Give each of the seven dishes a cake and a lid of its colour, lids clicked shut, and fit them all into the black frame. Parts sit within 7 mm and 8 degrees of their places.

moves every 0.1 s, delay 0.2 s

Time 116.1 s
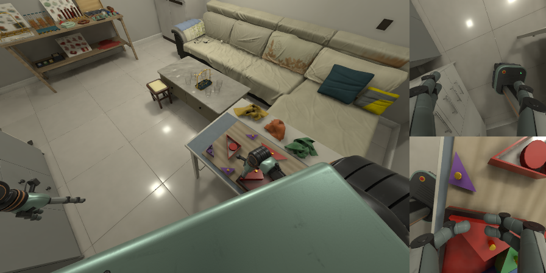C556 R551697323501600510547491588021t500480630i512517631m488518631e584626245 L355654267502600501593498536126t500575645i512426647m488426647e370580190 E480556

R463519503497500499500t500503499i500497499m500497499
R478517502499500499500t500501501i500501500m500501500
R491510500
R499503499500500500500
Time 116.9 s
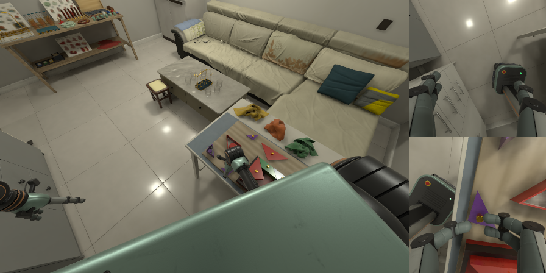C556 R534705325504600505546494588019t500481629i512517630m488517630e560633247 L355654267502600501593498536126t500575645i512426647m488426647e370580190 E480556

R501499501
R502499501
hold
hold
hold
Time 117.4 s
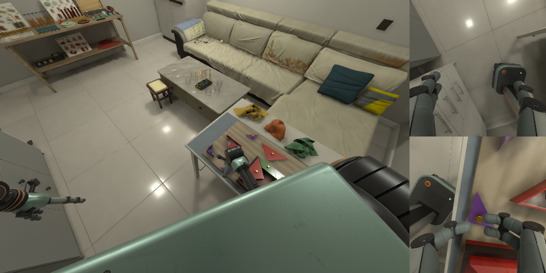C556 R534705325504600505546494588019t500481629i512517630m488517630e560633248 L355654267502600501593497536126t500575645i512426647m488426647e370580190 E480556

R502506499
R502513499
R502514499
R502512499t500503500i500498500m500497500
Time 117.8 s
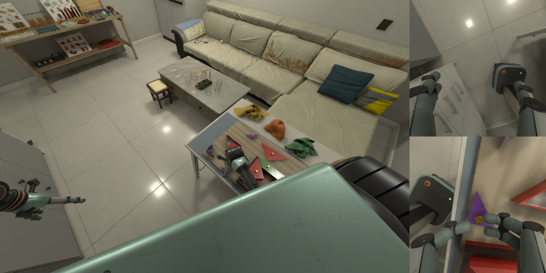C556 R535708325504600505546494588019t500481629i512517630m488517630e560633248 L355654267502600501593498536126t500575645i512426647m488426647e370580190 E480556

R502509499t500503499m500498499
R501506500t500503500i500497500m500497500
R501503500t500504500i500496500m500495500
Ri500496501m500496501
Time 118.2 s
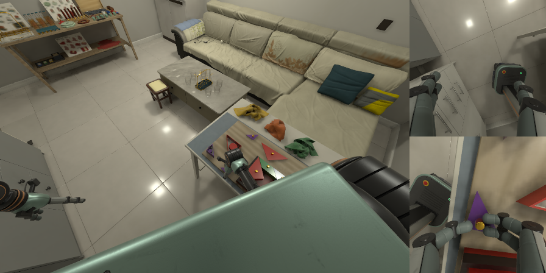C556 R535712325504600505546494588014t500484629i512515630m488515630e560633249 L355654267502600501593498536126t500575645i512426647m488426647e370580190 E480556

Rt500504500i500496500m500496500
Rt500503500i500495500m500495500
Rt500504500i500495500m500495500
Rt500500499i500499499m500499499
Rt500503497i500497497m500497497
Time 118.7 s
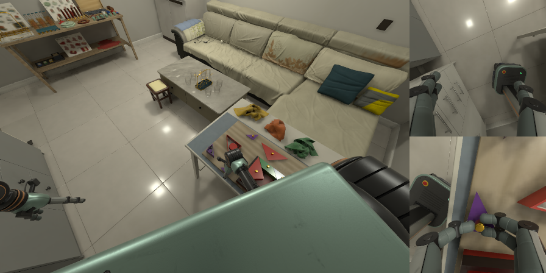C556 R535712325504600505546493588005t500488630i512510631m488510631e560633249 L355654267502600501593498536126t500575645i512426647m488426647e370580190 E480556

Rt500507495i500494496m500495496
Rt500508495
R501499499t500508496i500493497m500494497
hold
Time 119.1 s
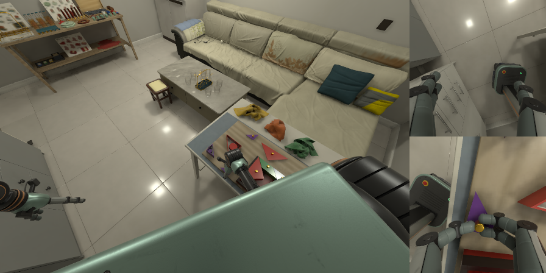C556 R535712325504600505546494588004t500489628i512509630m488509630e560633249 L355654267502600501593498536126t500575645i512426647m488426647e370580190 E480556

Rm500493497
hold
R501498500
R501491500
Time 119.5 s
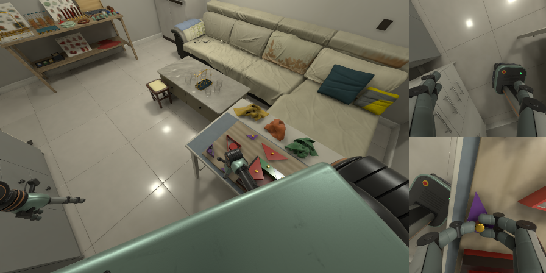C556 R535712325504600505546494588003t500489628i512509630m488509630e560633249 L355654267502600501593498536126t500575645i512426647m488426647e370580190 E480556

R499483502500502500500
R493475510500512500500
R485471520500524500500
R475479530500536500500
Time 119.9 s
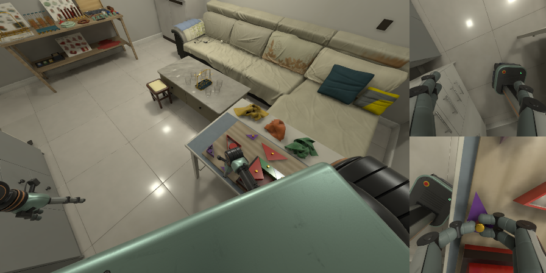C556 R534706327505600505552494585003t500489628i512509630m488509630e559633249 L355654267502600501593498536126t500575645i512426647m488426647e370580190 E480556

R468490536500544500500
R466497539500548500500
R467499540500549500500
R468499538500548500500
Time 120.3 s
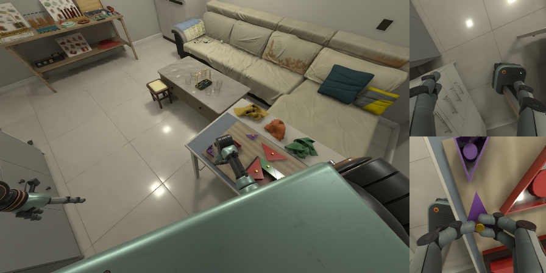C556 R522701341506600501591494541003t500489628i512509630m488509630e546633264 L355654267502600501593498536126t500575645i512426647m488426647e370580190 E480556

R469498536500546501500
R476498527501536501500
R484498519501525500500
R493499508500513500500
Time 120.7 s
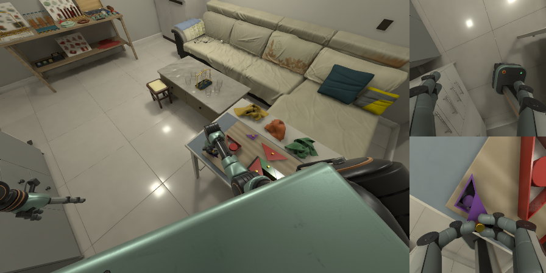C556 R510701355506600497598494480003t500489628i512509630m488509630e536627283 L355654267502600501593498536126t500575645i512426647m488426647e370579190 E480556

hold
hold
R501499499
R500499499501500500500
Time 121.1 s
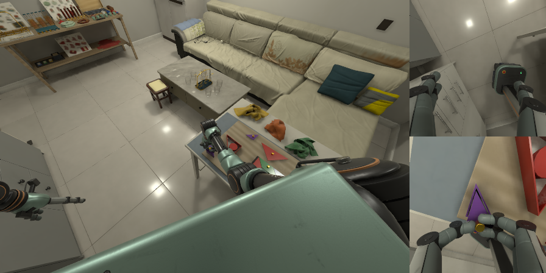C556 R508701357506600496595493469003t500489628i512509630m488509630e534625286 L355654267502600501593498536126t500575645i512426647m488426647e370579190 E480556

R498499494501501499500
R497499489500502498500
hold
R500498497
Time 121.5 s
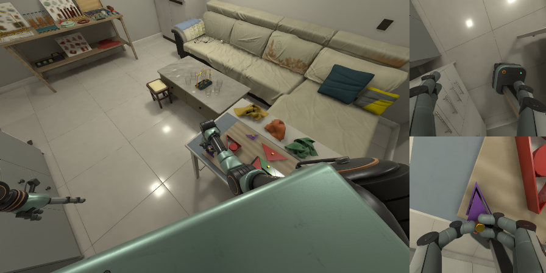C556 R506701354507600497594492468003t500489628i512509630m488509630e533626284 L355654267502600501593498536126t500575645i512426647m488426647e370579190 E480556

hold
hold
R506502506501500494500
R509504512501500489500
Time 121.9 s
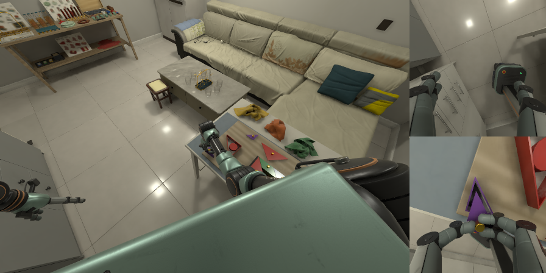C556 R506700354507600496594492467003t500489628i512509630m488509630e533626284 L355654267502600501593498536126t500575645i512426647m488426647e370579190 E480556

R508504513501500489500
R505503508501500493500
R503504503
R502505500
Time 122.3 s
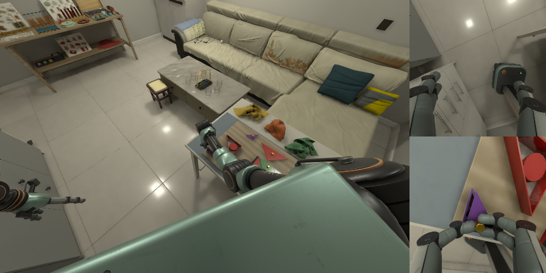C556 R510702358521598498592480467003t500489628i512509630m488509630e530622289 L355655267502600501593498536126t500575645i512426647m488426647e370579190 E480556

R501504500
R499502499
R497501499500500501500
R495501499500500503500
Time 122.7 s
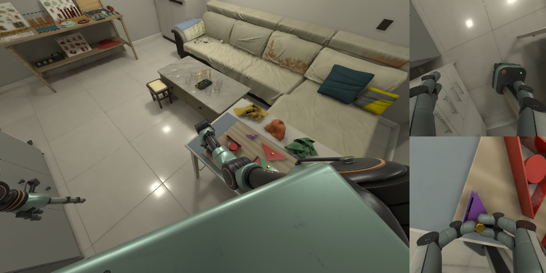C556 R509704359521598498592479467003t500489628i512509630m488509630e529621291 L355654267502600501593498536126t500575645i512426647m488426647e370579190 E480556

R498501500500500506500
R502501500499500509500
R504502499499500509500
R502503499500500507500
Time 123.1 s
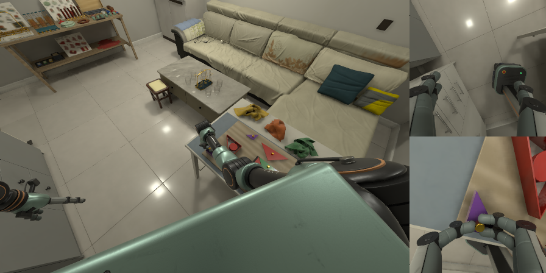C556 R508705359514599497593486467003t500489628i512509630m488509630e531622290 L355655267502600501593497536126t500575645i512426647m488426647e370579190 E480556

R501505499500500504500
R501509499
R501512498
R501514498
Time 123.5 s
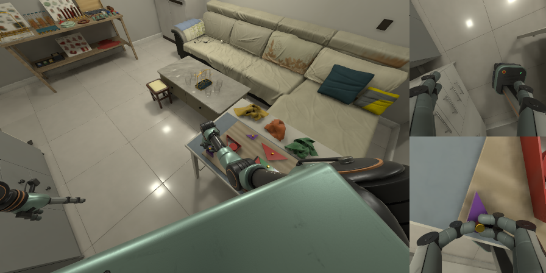C556 R508707360507600497594492467002t500490627i512508629m488509629e533623291 L355654267502600501593498536126t500575645i512426647m488426647e370579190 E480556

R501514498
R502512497
R502504497
R502495497
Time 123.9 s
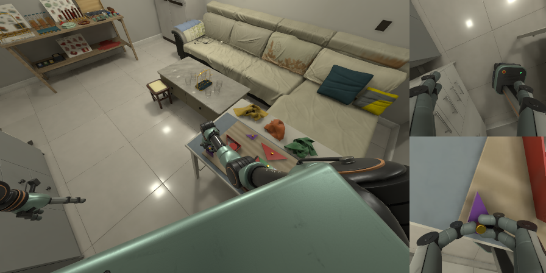C556 R507707361507600498594493467001t500491626i512509628m488509628e533623293 L355655268502600501593497536126t500575645i512426647m488426647e370580192 E480556

R501487497
R502479496
R507468490500497500500
R515463481500494500500
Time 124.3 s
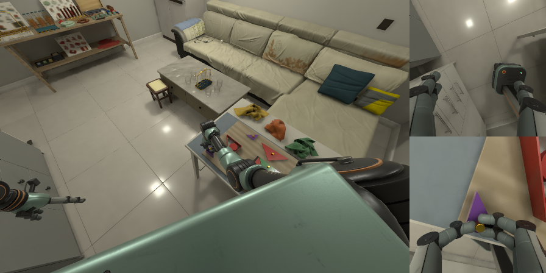C556 R508702358507600497594492467002t500490628i512509630m488509630e534624287 L355654267502600501593498536126t500575645i512426647m488426647e370579189 E480556

R526464471500490500500
R534471463500487500500
R539482459499484499500
R542492457499483499500
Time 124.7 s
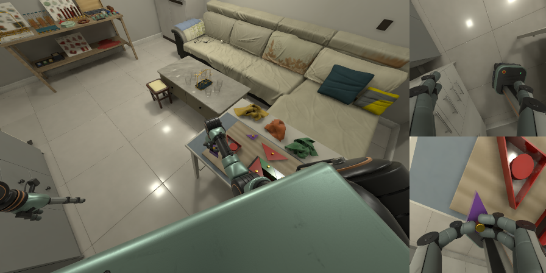C556 R517689348507600498598493480002t500490628i512508630m488509630e540630274 L355654267502600501593497536126t500575645i512426647m488426647e370579190 E480556

R542499457499483499500
R542502457500484500500
R542501457500484500500
R542500455500484500500
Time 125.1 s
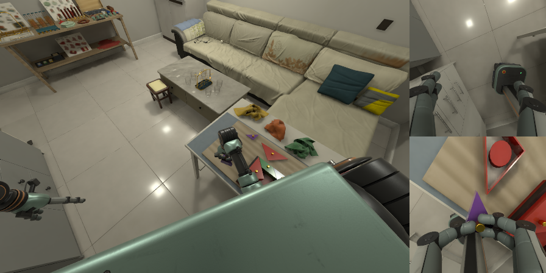C556 R533687331508600500600492504002t500490628i512508630m488509630e556633255 L355654267502600501593497536126t500575645i512426647m488426647e370579190 E480556

R541499456500483500500
R541499457499483500500
R540499459499484500500
R538500461500485500500
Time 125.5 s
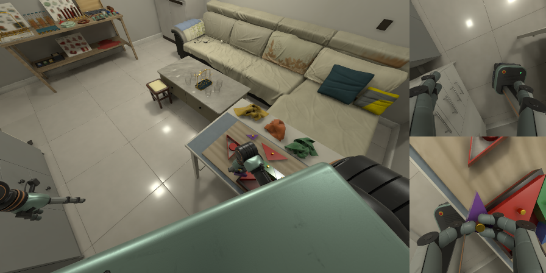C556 R550687313508600502596492528002t500490628i512508630m488509630e580627239 L355654267502600501593497536126t500575645i512426647m488426647e370580190 E480556

R530500469500488500500
R520500478500492500500
R510499488499496500500
hold
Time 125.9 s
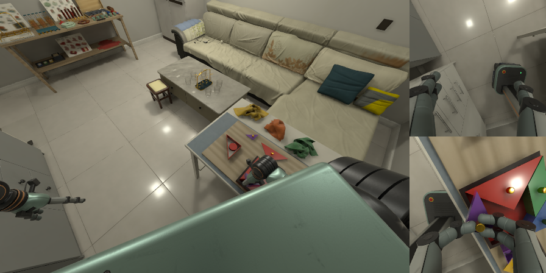C556 R562687301508600504589491544002t500490628i512508630m488509630e601612233 L355654267502600501593498536126t500575645i512426647m488426647e369580191 E480556

hold
hold
R501500499
B501499500
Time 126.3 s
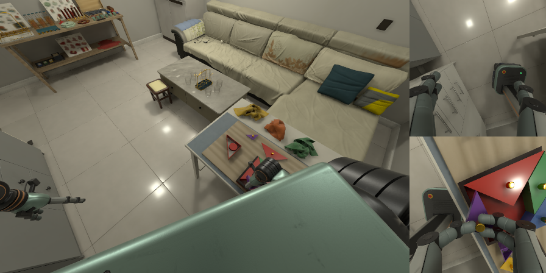C556 R563687299508600503589492545002t500490628i512508630m488509630e603611233 L355654267502600501593498536126t500575645i512426647m488426647e370580190 E480556

B505491496
B512477490
B519463484
B523455481
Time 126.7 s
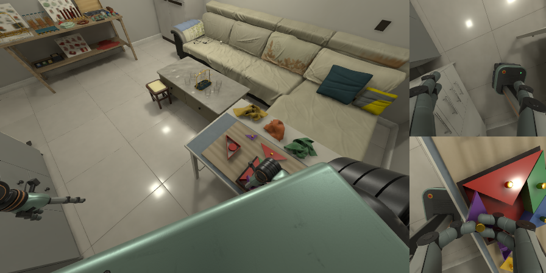C556 R564687300508600504589491545002t500490628i512508630m488509630e605611235 L356655268503600502593497536126t500575645i512426647m488426647e372580193 E480556

B524452479
B522457481
B517468486
B509483492
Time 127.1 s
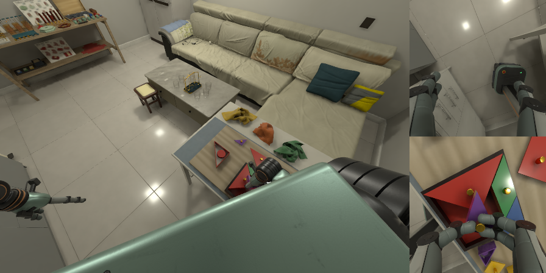C557 R562688298507600502589492545002t500490628i512508630m488509630e602611231 L354654266502600500593498535126t500575645i512426647m488426647e368580188 E480556

hold
hold
hold
hold
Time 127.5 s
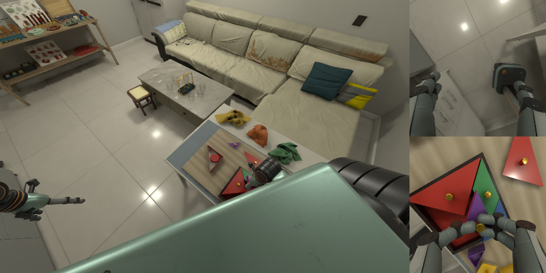C556 R562687299508600503589492545002t500490628i512508630m488509630e603611232 L354654267502600501593498536126t500575645i512426647m488426647e369579190 E480556

R504501504500500500500
hold
hold
hold
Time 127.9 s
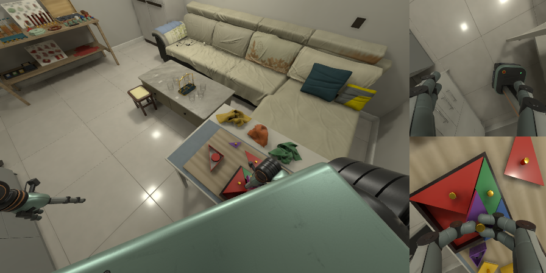C556 R563687299508600503589492545002t500490628i512508630m488509630e603611232 L355654267502600501593498536126t500575645i512426647m488426647e369580190 E480556

hold
hold
hold
hold
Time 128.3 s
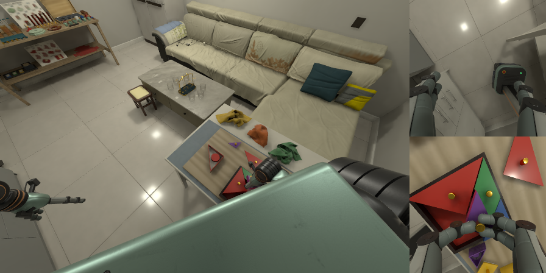C556 R563687299508600503589491545002t500490628i512508630m488509630e603611233 L355654267502600501593497536126t500575645i512426647m488426647e370580191 E480556

R501505499501499499500
R501511497502498498500
R500513496502499498500
R500512496502499499500
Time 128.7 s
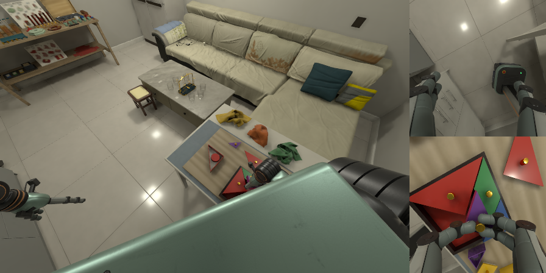C556 R563689299509599504588490546002t500490628i512508630m488509630e600612230 L355654267502600501593498536126t500575645i512426647m488426647e369580190 E480556

R500510498
R500509499
R501508500
R501507501
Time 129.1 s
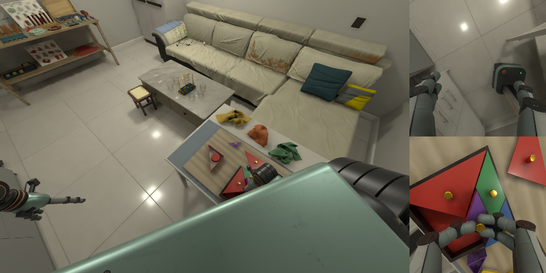C556 R563694298510599506588488547002t500490628i512508630m488509630e596614227 L355654267502600501593498536126t500575645i512426647m488426647e370580191 E480556

R501505500
hold
R500499499
hold
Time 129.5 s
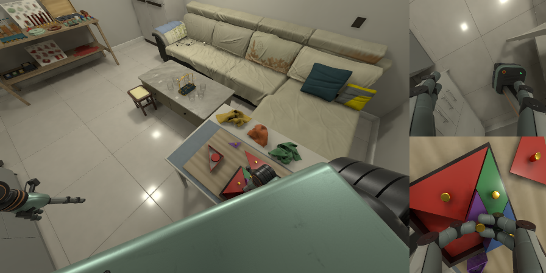C556 R563697298510599506588488547002t500490628i512508630m488509630e594615227 L355654267502600501593498536126t500575645i512426647m488426647e370580190 E480556

hold
hold
R501505500499500500500
R500510501498500500500
R499511501
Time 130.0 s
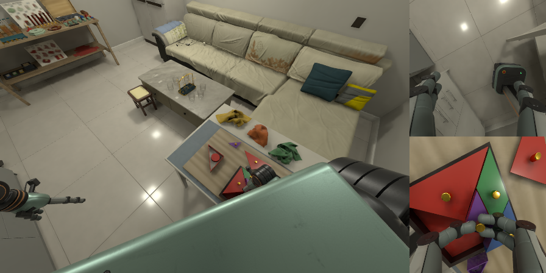C556 R563697298510599506588488547002t500490628i512508630m488509630e594616227 L355654267502600501593498536126t500575645i512426647m488426647e370580190 E480556

R499510500
R500510500
R501509500t500507497i500493497m500493497
R501506500t500504498i500497498m500497498
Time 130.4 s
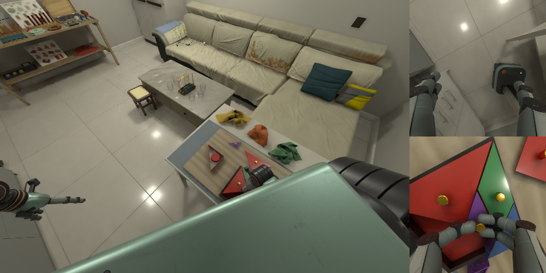C556 R562701299510599504588489547002t500490628i512508630m488509630e590618227 L355654267502600501593498536126t500575645i512426647m488426647e370580190 E480556

Rt500497501i500504500m500504500
Rt500492502i500509501m500509501
Rt500491502i500509501m500509501
Rt500490502i500509501m500509501
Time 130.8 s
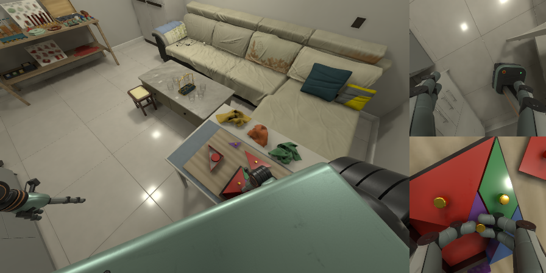C556 R562703299510599505588489547004t500489628i512510630m488510629e590618228 L355654267502600501593497536126t500575645i512426647m488426647e370580191 E480556

Rt500491503i500504500m500504500
Rt500491503i500501500m500501500
Rt500490504i500502500m500501500
R501497498t500490504
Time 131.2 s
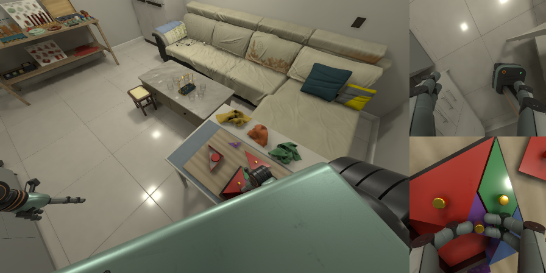C556 R562703299510599504588489547019t500483627i512518631m488519630e590618228 L355654267502600501593498536126t500575645i512426647m488426647e370580190 E480556

R501492498t500491505
R501486499
R501482499t500501500
R502487499t500505498
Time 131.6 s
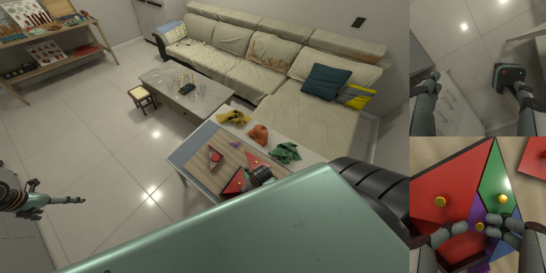C556 R562701299510599504588489547029t500474631i512520631m488519630e592617228 L355654267502600501593498536126t500575645i512426647m488426647e370580190 E480556

Rt500506498
hold
hold
R504499508500504500500i500499500
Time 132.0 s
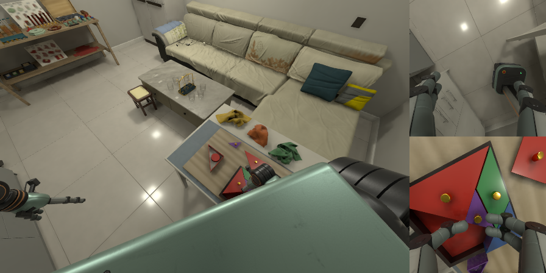C556 R563697299510599504588489547025t500478630i512520631m488520630e594616228 L355654267502600501593498536126t500575645i512426647m488426647e370580191 E480556

R509498517500510500500t500503498i500497499m500497499
R516498533499518501500t500500499i500499500m500499500
R522500545499525502500t500503499i500497499m500496499
R525499553499530502500t500501501i500499500m500499500
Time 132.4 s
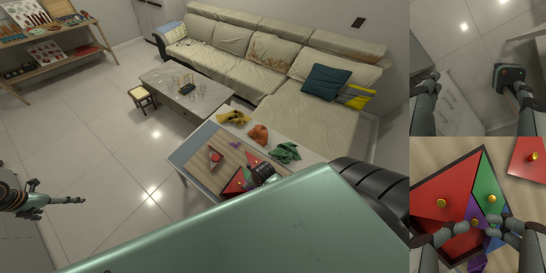C556 R565697304510599503592489538022t500480629i512519630m488519630e598616237 L355654267502600501593497536126t500575645i512426647m488426647e370580191 E480556

R525500555500531502500t500502500i500498500m500498500
R524507556500531502500t500501501i500500501m500500501
R523516551500529501500t500502500i500498500m500498500
R517519537501522501500t500500501i500500501m500501500
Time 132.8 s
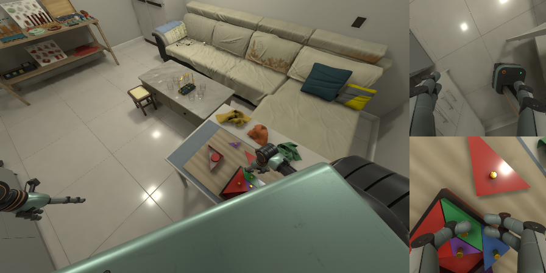C556 R575697325508600498600492497018t500481629i512517630m488517630e601617258 L355654267502600501593498536126t500575645i512426647m488426647e369580190 E480556

R511518523501514501500m500501500
R506511510501506500500t500499500i500501500
R502504502
hold
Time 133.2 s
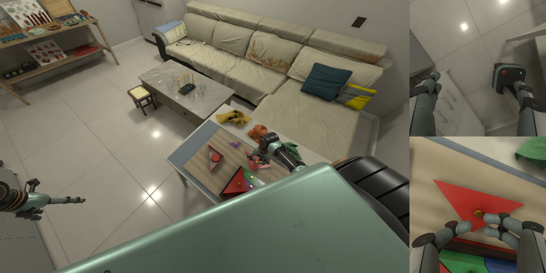C556 R581705339505600496595494469018t500482630i512517631m488517630e596620267 L355654267502600501593498536126t500575645i512426647m488426647e370579190 E480556

hold
R500505500
R499511500
R499514499
